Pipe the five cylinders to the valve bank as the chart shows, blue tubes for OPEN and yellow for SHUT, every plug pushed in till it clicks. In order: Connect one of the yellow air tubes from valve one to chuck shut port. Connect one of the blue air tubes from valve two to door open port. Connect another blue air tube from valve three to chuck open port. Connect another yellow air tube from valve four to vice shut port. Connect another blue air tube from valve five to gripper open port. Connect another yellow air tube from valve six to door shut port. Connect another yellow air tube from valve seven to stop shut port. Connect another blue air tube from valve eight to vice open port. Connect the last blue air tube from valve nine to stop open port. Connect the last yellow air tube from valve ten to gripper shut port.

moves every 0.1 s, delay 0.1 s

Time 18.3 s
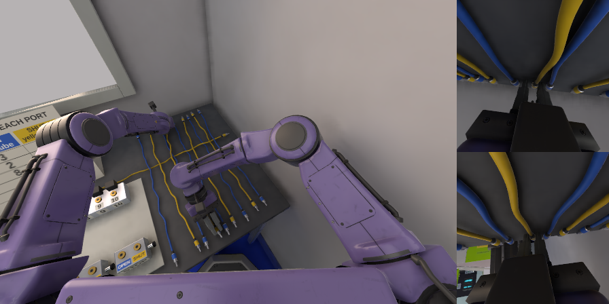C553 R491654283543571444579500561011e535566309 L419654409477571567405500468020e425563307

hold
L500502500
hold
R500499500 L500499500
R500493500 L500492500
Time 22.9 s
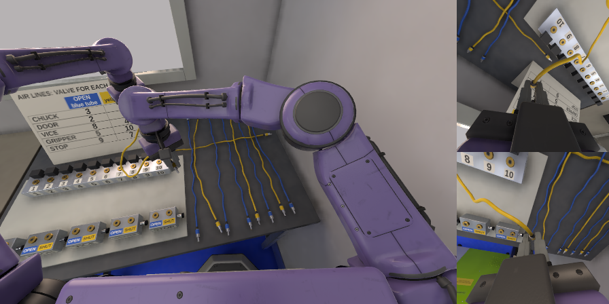C553 R458613321507599491577500564011e534544300 L419603370486598513432500427011e409528287

R500499499 B486499582
L500500498 B486499585
L500500499 B485499587
L500500499 B484499589
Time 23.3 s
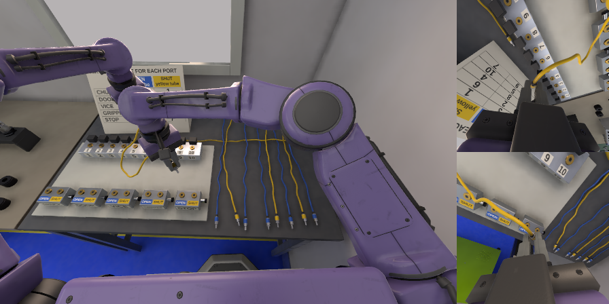C553 R457613321507599491577500564011e534544300 L419603370486598513432500427011e409528287

B484499590
B485499589
B485499588
B486499585
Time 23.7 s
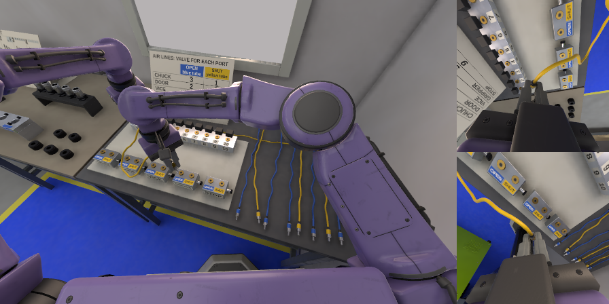C553 R458613321507599491577500564011e535544301 L419603370486598513432500427011e409528287

B486499583
B487499579
B487499575
B488499569
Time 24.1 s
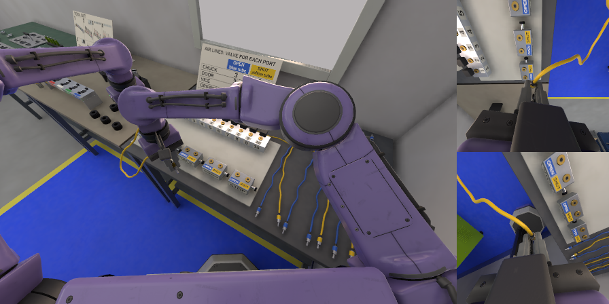C553 R458613321507599491577500564011e534544301 L419603370486598513432500427011e409528287

B489499563
L502499500 B490499557
B491499550
R501500501 L502500501 B492499543
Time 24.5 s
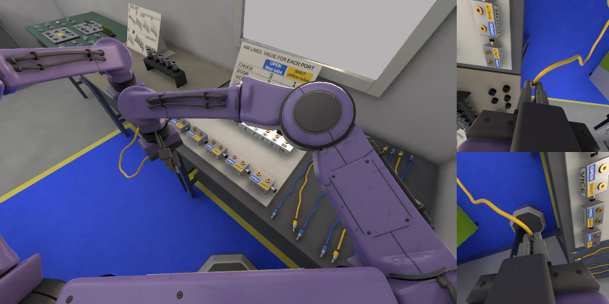C553 R458613321507599491577500564011e534544301 L419603370486598513432500427011e408528286

B494499536
B495499528
R502500501 L502500501 B497499519
B498500511
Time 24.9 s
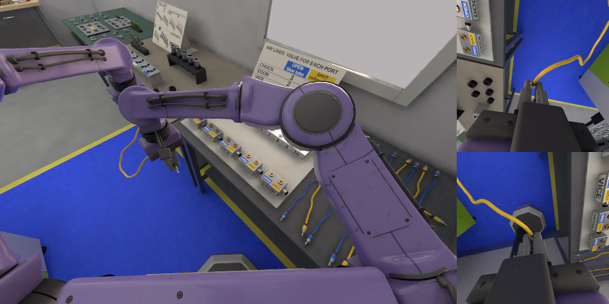C553 R458613322507599491577500564011e532544301 L419603370486598513432500427011e407528284

L503500501 B502500504
L502500501 B511500501
B526500500
B541500501
